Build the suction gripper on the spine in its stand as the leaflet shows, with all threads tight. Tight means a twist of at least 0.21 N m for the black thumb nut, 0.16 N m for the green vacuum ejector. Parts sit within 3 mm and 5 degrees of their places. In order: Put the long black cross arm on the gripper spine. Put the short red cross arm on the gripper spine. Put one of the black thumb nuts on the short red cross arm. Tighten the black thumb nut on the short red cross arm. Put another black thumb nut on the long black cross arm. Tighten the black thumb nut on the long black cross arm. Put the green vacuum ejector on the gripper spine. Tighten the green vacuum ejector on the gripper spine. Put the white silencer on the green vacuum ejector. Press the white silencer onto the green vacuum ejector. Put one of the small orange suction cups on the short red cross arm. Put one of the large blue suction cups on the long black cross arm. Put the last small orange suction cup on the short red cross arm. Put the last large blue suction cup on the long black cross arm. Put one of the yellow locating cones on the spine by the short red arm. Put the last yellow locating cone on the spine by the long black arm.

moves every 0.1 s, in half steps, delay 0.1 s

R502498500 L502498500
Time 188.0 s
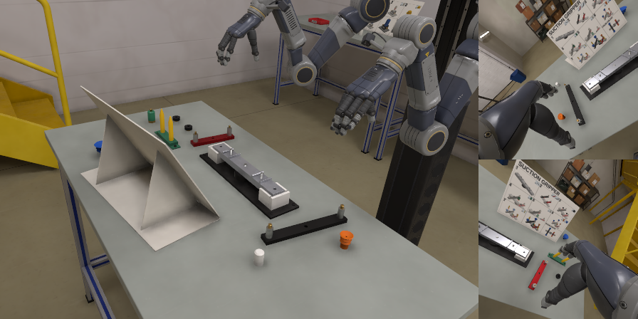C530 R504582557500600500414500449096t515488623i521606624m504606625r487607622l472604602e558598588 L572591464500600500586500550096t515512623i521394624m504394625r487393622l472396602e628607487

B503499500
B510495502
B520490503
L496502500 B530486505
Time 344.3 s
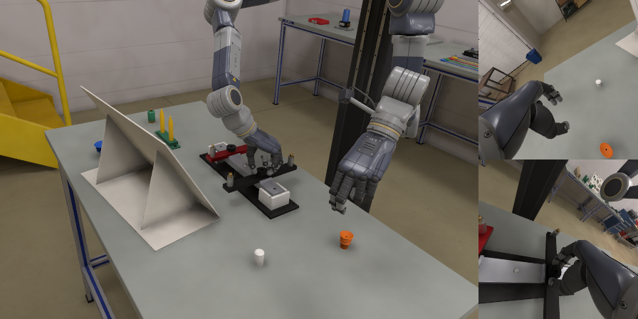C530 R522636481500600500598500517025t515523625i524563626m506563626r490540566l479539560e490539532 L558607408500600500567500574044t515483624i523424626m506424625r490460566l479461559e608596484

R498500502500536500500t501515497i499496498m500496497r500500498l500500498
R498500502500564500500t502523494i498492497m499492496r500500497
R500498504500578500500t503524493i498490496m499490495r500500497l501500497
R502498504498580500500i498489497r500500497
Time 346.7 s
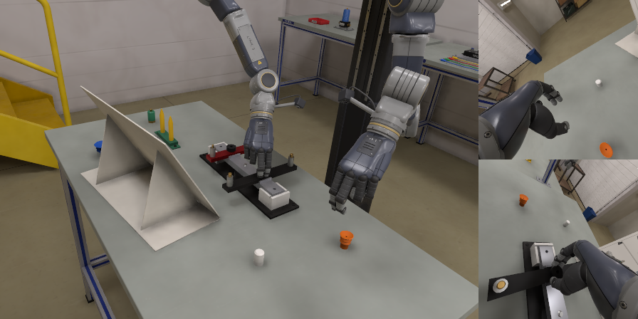C530 R522637480500600499477500403020t512527624i524559625m508564626r490543556l478542551e482531540 L558607408500600500567500574044t515483624i523424626m506424625r490460566l479461559e608596484

R498500508502560500500e501578528
R496500508502526500500t512522493m498483493e504536512
Re502510502
Rt513521493m497482492
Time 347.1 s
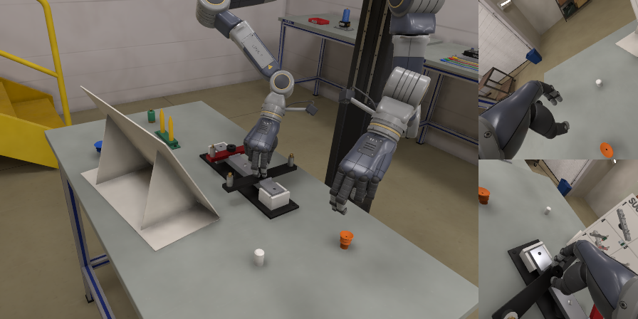C530 R522637480501600500453501412020t511528624i525559625m508566627r490543556l478542551e482542544 L558608408500600500567500574044t515483624i523424626m506424625r490460566l479461559e608596484

R498500506500504502500
R496500506500522502500t514521493
R498500504500544500500e518530488
R498500504500540500500i497491496
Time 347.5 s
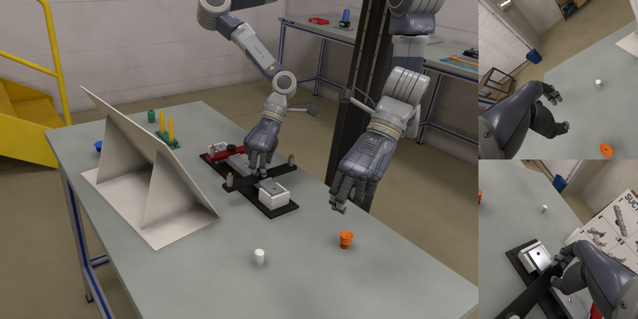C530 R522637480500600500444500417019t512529624i525560625m505565626r490543556l478542551e483543544 L558607408500600500567500574044t515483624i523424626m506424625r490460566l479461559e608596484

R496500506
Rt501514495i497493497m500482492
R494498512500502502500t492512496i498493498m501485495
R496498512m501486495
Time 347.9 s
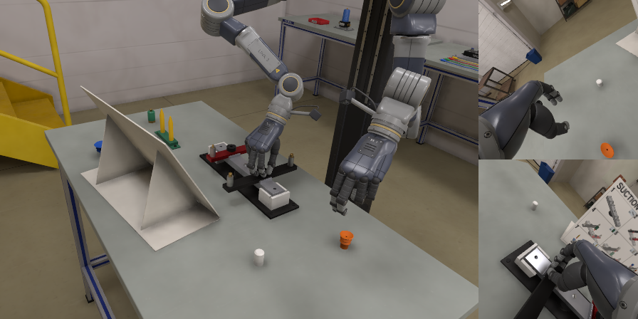C530 R522637479501600500434500425006t526539621i524557624m505564626r490543556l478542551e485547542 L558608407500600500567500574044t515483624i523424626m506424625r490460566l479461559e608596484

Rt495509497
R494500512500502502500t494504499i499498499m500489496r500500501l501499501
R496500510500504502500t493492502i499507500m501499498r500497503l501497503
R494500510502506500500t491482503i500513501m501507499r500498506l501498507
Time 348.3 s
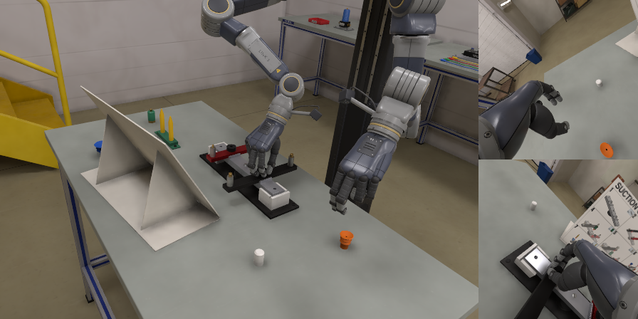C530 R522637480500600500432500426009t526538622i524559624m506566626r490542557l479541552e486547542 L558608408500600500567500574044t515483624i523424626m506424625r490460566l479461559e608596484

R494500510500506500500t491480503i501515501m501508499r500498508l500499504
Rt489483501i500511500m500508499l500500502
Rt495494500i499505500m500503500r500500504l500500502
R502498498t498500500i499501500
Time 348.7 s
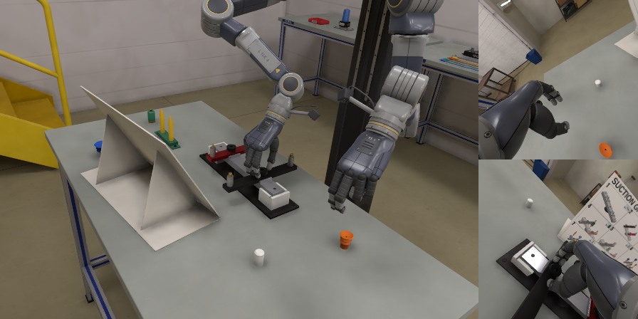C530 R521637481500600500430500429041t516518624i524574625m506574625r490540565l479540557e486548543 L557607408500600500567500574044t515483624i523424626m506424625r490460566l479461559e608596484

hold
Rl500500501
R502498502500500500500
Re500506504
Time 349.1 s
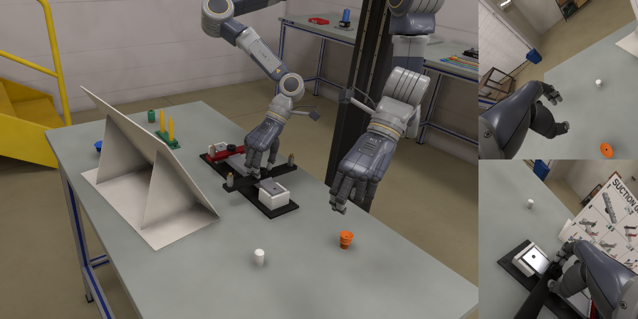C530 R522637481500600500430500428039t515519624i524574625m506574625r490540566l478539559e486548542 L558608408500600500567500574044t515483624i523424626m506424625r490460566l479461559e608596484

Re499536528
Re503564552
Re510574560
Re520574559
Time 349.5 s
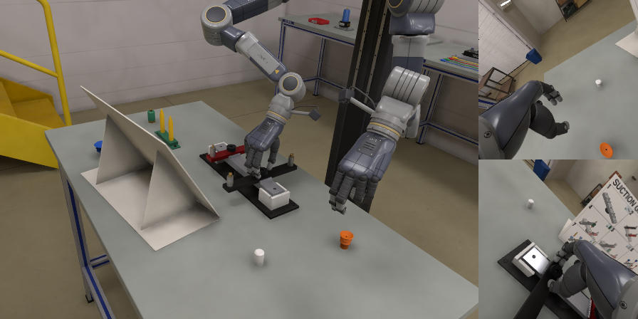C530 R522636480500600500430500428039t515520624i524574625m506574625r490540566l478539559e486555548 L558607408500600500567500574044t515483624i523424626m506424625r490460566l479461559e608596484

R500500502e528574557
Re537570555
Re545568551
Re553564547
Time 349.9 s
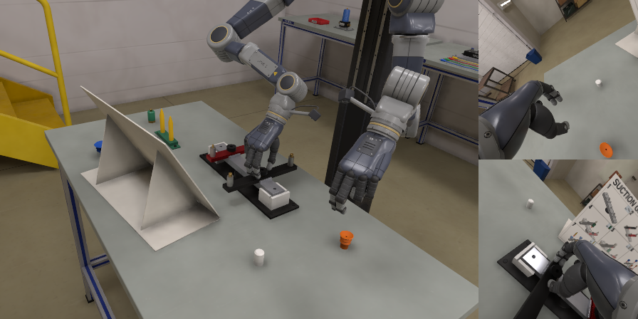C530 R522636480500600500430500428039t515520624i524574625m506574625r490540566l478539559e494574563 L558607408500600500567500574044t515483624i523424626m506424625r490460566l479461559e608596484

Re559560544
Re565554540
Re569550536
Re573544530
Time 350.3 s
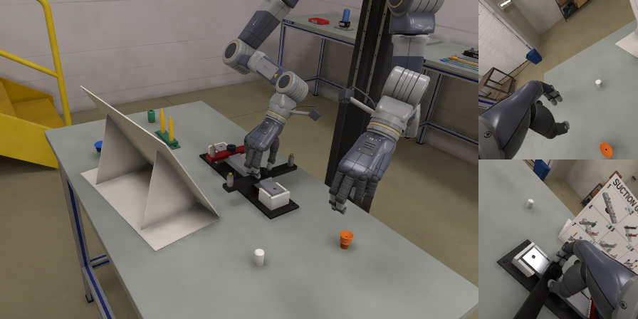C530 R522637480500600500430500428039t515520624i524574625m506574625r490540566l478539559e508586572 L558607408500600500567500574044t515483624i523424626m506424625r490460566l479461559e608595484

Re573538524
Re572530518
Re564524514
hold
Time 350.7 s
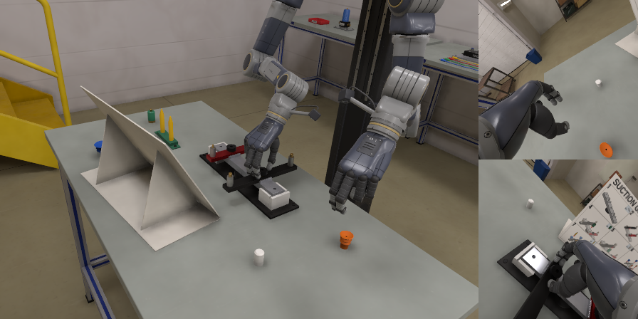C530 R522637480500600500430500428039t515520624i524574625m506574625r490540566l478539559e523593577 L558607408500600500567500574044t515483624i523424626m506424625r490460566l479461559e608596484

hold
hold
hold
hold
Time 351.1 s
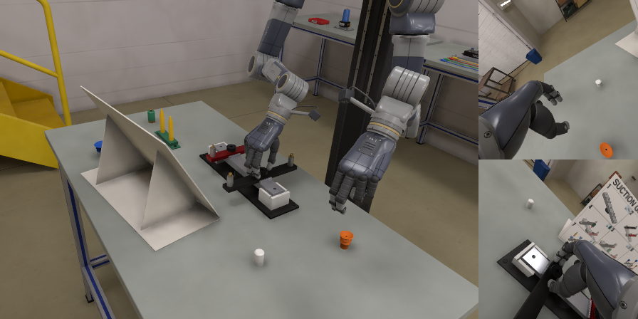C530 R522637480500600500430500428039t515520624i524574625m506574625r490540566l478539559e524594577 L558607408500600500567500574044t515483624i523424626m506424625r490460566l479461559e608596484

R500476504t500496500i500504500m500504500
R498450510
R483432526500502500500t500497500
R467428543500506500500
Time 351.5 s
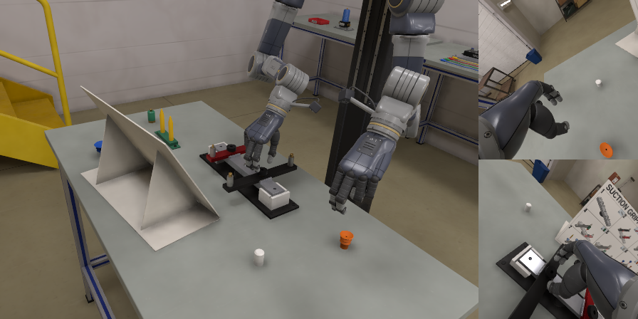C530 R520627483500600500430500429046t515516624i524578625m506578625r490540566l478539559e524594578 L558607408500600500567500574044t515483624i523424626m506424625r490460566l479461559e608596484

R450442563500508500500
R438464578502506500500
R432480584502508500500
R428488584500510500500
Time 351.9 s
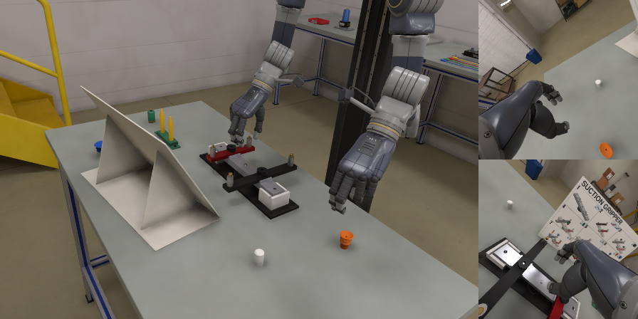C530 R507618498501600500426500433047t515516624i524578625m506578625r490540566l478539559e543596586 L558607408500600500567500574044t515483624i523424626m506424625r490460566l479461559e608596484

R424494586500510502500
R424500586502510502500
R426500586502510502500
R426500588500512500500
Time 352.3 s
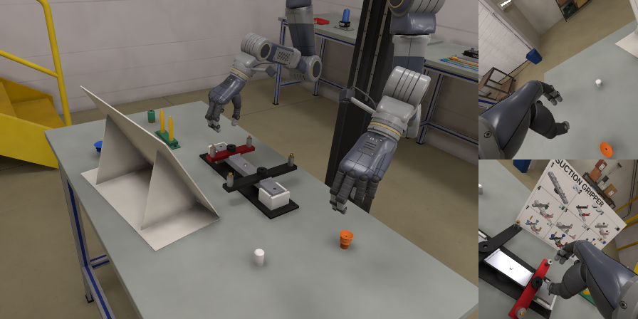C530 R490618515500600500421500439047t515516624i524578625m506578625r490540566l478539559e562595583 L558608408500600500567500574044t515483624i523424626m506424625r490460566l479461559e608596484

R428500590500512500500
R428500590500512502500
R430498588500512502500
R430496586500514500500
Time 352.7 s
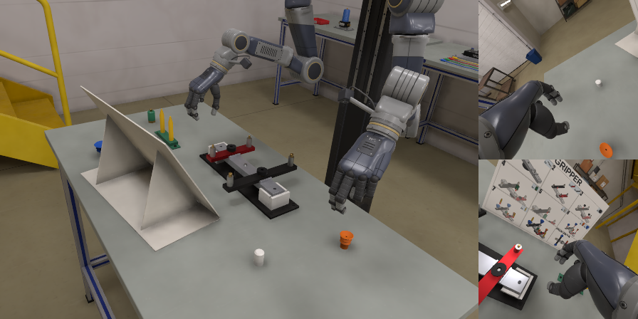C530 R474618534500600500416500446047t515516624i524578625m506578625r490540566l478539559e560595581 L558607408500600500567500574044t515483624i523424626m506424625r490460566l479461559e608596484

R430496584502514500500
R428500584502512500500
R430500586500512500500
R430498588500512500500
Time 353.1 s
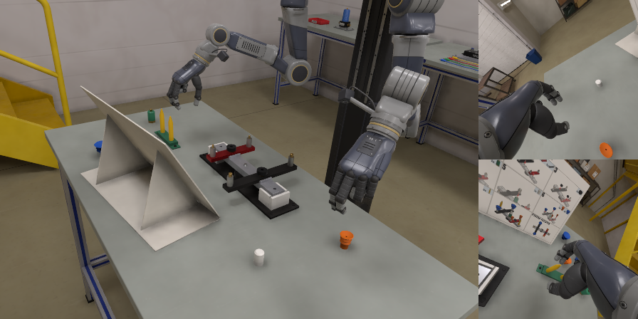C530 R458618552500600500411500455047t515516624i524578625m506578625r490540566l478539559e549596583 L558607408500600500567500574044t515483624i523424626m506424625r490460566l479461559e608596484

R430498588500512500500
R430498590500512500500
R430498590500510502500e441492536
R430502588500510502500
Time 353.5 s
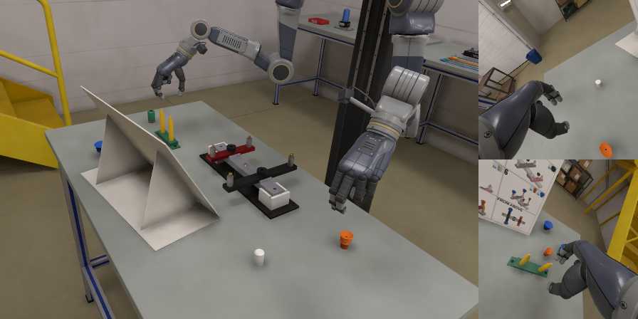C530 R442617571501600500407500462047t515516624i524578625m506578625r490540566l478539559e535596589 L558607408500600500567500574044t515483624i523424626m506424625r490460566l479461559e608596484

R430512588500510500500
R430524582500508500500
R440544570500508502500
R454560557502506502500
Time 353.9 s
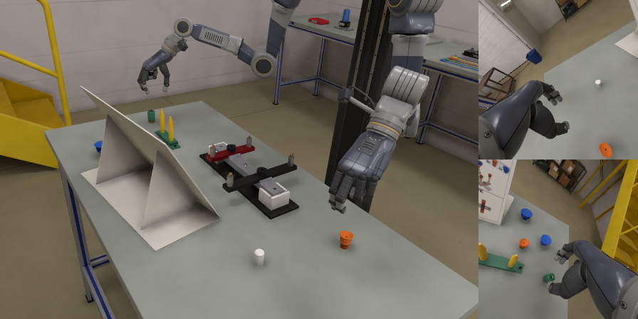C530 R426623589501600499405501468047t515516624i524578625m506578625r490540566l478540559e524592596 L557607408500600500567500574044t515483624i523424626m506424625r490460566l479461559e608596484

R475558535502504502500
R490546514
R500526502
R502508500
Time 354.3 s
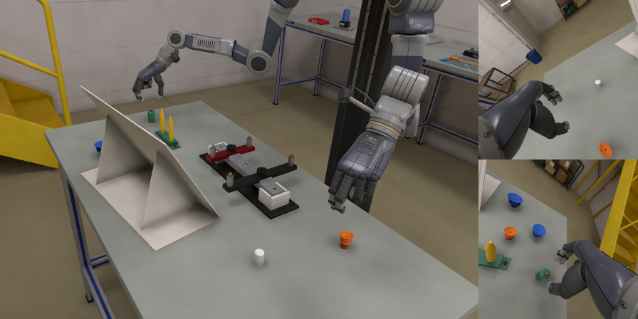C530 R422633594501600500405501470047t515516624i524578625m506578625r490540566l478540559e522592597 L557607408500600500567500574044t515483624i523424626m506424625r490460566l479461559e608596484

hold
hold
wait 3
R502498496
hold
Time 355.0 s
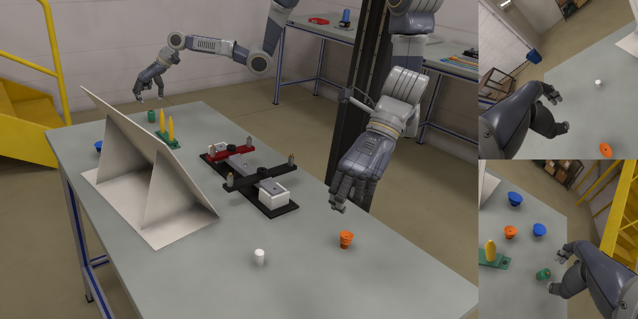C530 R422633593500600500405500470047t515516624i524578625m506578625r490540566l478540559e522592596 L558607408500600500567500574044t515483624i523424626m506424625r490460566l479461559e608596484

hold
hold
R502518498
R502540498
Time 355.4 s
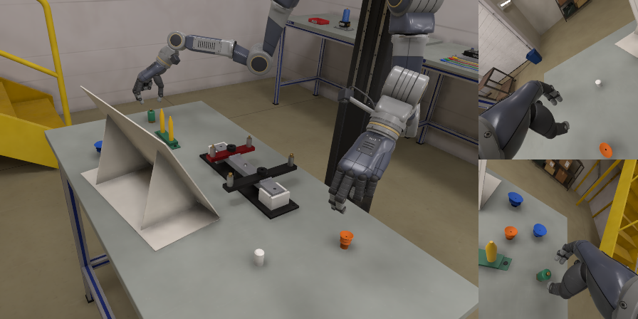C530 R422634593500600500405500470047t515516624i524578625m506578625r490540566l478540559e522592596 L558607408500600500567500574044t515483624i523424626m506424625r490460566l479461559e608596484

R504552498
R504550498
R502542500
R502530502
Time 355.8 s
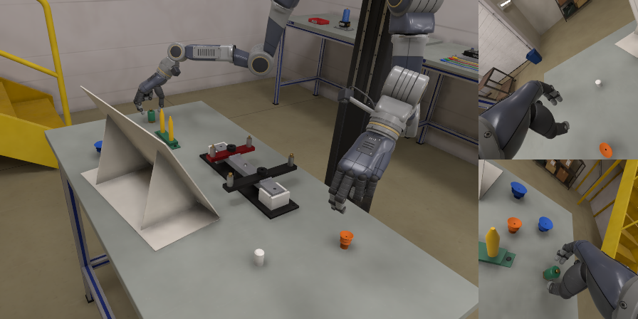C530 R422645592501600500405501470047t515516624i524578625m506578625r490540566l478540559e523592595 L558607408500600500567500574044t515483624i523424626m506424625r490460566l479461559e608596484

R502514502
hold
hold
R502498500t500505500i500496500m500496500
Rt500506500i500495500m500495500
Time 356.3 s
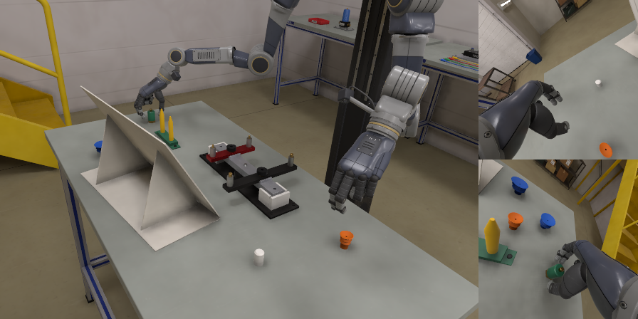C530 R422648593500600500405500470047t515516624i524578625m506578625r490540566l478540559e523592595 L558607408500600500567500574044t515483624i523424626m506424625r490460566l479461559e608596484

Ri500495500m500495500
Rt500504500i500495500m500495500
Rt500504500i500496500m500495500
Ri500496500m500495500
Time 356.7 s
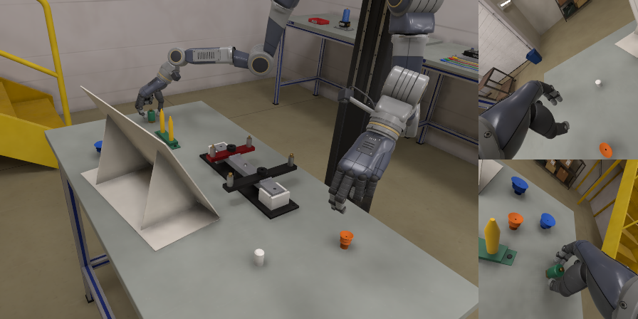C530 R422648593500600500405500470032t515523624i524570625m506570625r490540566l478540559e523592595 L558607408500600500567500574044t515483624i523424626m506424625r490460566l479461559e608596484

Rt500504500i500496500m500495500
Rt500504500i500496500m500495500
Rt500504500i500495500m500495500
Rt500499500i500495500m500499500
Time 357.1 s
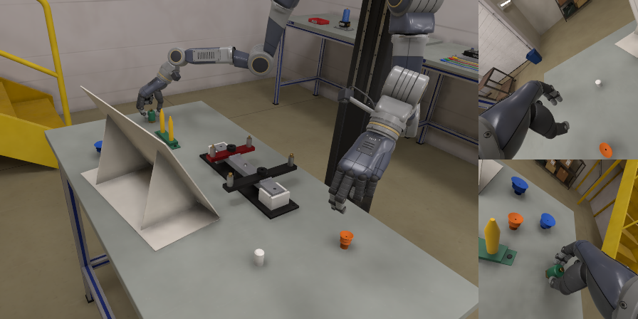C530 R422648593500600500405500470023t515527625i524565625m506565626r490540566l478540559e523592595 L558607408500600500567500574044t515483624i523424626m506424625r490460566l479461559e608596484

Rt500499500i500495500m500500499
Rt500505499i500499500m500497499
Rt501514497i499497499m500493498r500500498l501500499
Rt501515496i499497498r500500497l501500497
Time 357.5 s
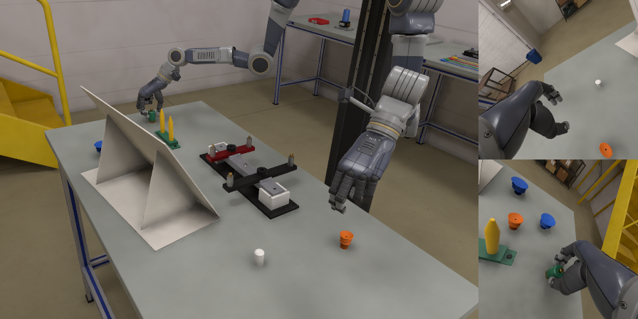C530 R422648593500600500405500470022t515526625i524563626m506564625r490540566l478540559e523592595 L558607408500600500567500574044t515483624i523424626m506424625r490460566l479461559e608596484

Rt501515496i499495498m499492497r500500497
R502496500t501515496i499494498m499491497r500500497l501500498
R502478500r500500497l500500498
R502454498500498500500m500491496r500500497l500500498
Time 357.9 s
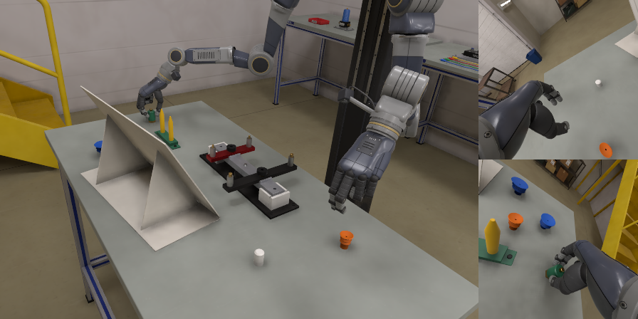C530 R422646592500600500405500470020t516528624i523563625m506564626r490540562l479540555e523592595 L557607408500600500567500574044t515483624i523424626m506424625r490460566l479461559e608596484

R506430494498486500500r500500497l500500498e496496514
R514414486498474500500e493494520
R529412471500464500500t500517495i499493498m500490496r500501497l500501498
R543418453500456500500t501519494i499492498
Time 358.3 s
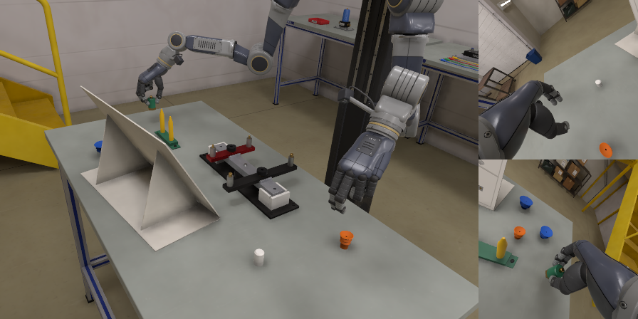C530 R425629589500600500411500454020t516528624i523562625m506564625r490540559l479540553e523592598 L558607408500600500567500574044t515483624i523424626m506424625r490460566l479461559e608596484

R556436437500450500500t501521493i499492497m500488495l500501498
R566456428500446498500r499501499l500501499
R570474422500442498500m499488495l500501499
R570486422498438498500r500501499
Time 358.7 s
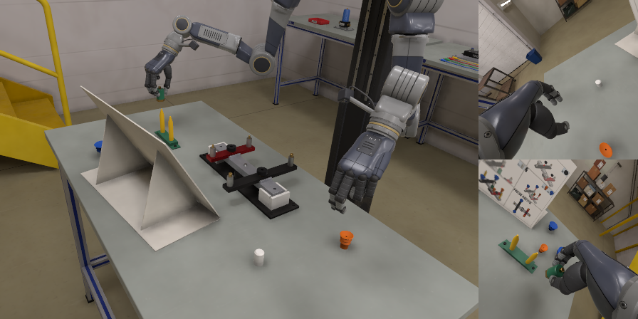C530 R438619574500600501435500424019t516529624i524562625m507564625r490541557l478541551e525593596 L558607408500600500567500574044t515483624i523424626m506424625r490460566l479461559e608596484

R570496424498438498500
R570502426500438500500
R568504428500438500500r499501499
R566502430498438498500
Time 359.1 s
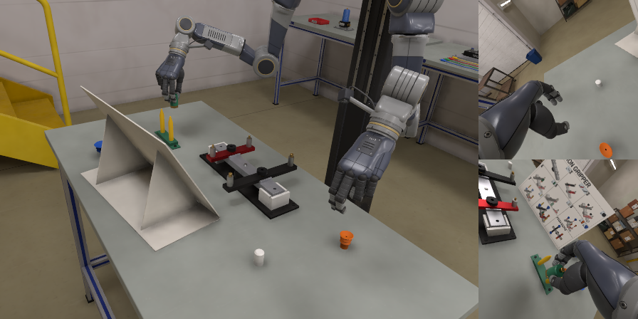C530 R451619560499600501471501404019t516529624i524562625m506564625r490542556l478542551e527593595 L558607408500600500567500574044t515483624i523424626m506424625r490460566l479461559e608596484

R566502430498438498500e488496504
R564504432500438500500
R564504434500438500500
R564504432498438498500
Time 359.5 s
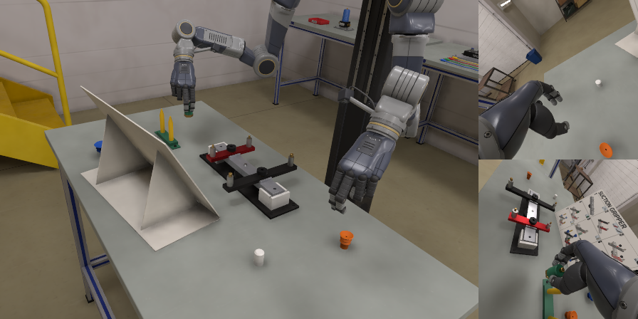C530 R467620544500600501523501403019t516529624i524562624m506564625r489542556l478542551e524593594 L558607408500600500567500574044t515483624i523424626m506424625r490460566l479461559e608596484

R564504432498440498500
R564504432500440500500
R568504428500440500500
R572504424500440498500
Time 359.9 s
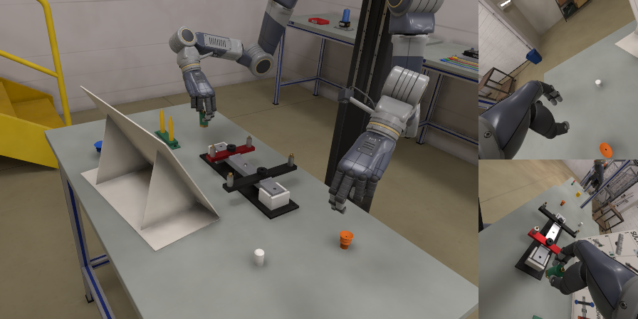C530 R481621528500600501564501423019t516529624i524562624m506564625r489542556l478542551e518591592 L558607408500600500567500574044t515483624i523424626m506424625r490460566l479461559e608596484

R572504422498444498500
R572504422498446500500
R572506424498450500500e453478457
R572508426498456500500
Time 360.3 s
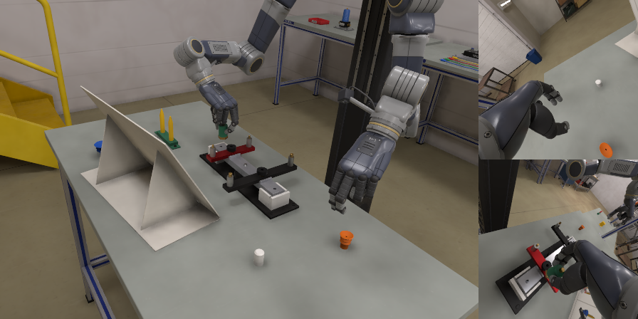C530 R495622513500600501588500452019t516529624i524562624m506564625r489542556l478542551e511588586 L558607408500600500567500574044t515483624i523424626m506424625r490460566l479461559e608596484

R568514432498462500500
R562520438498470500500
R543524455498482500500t500520493i499493498r500501500
R525524475
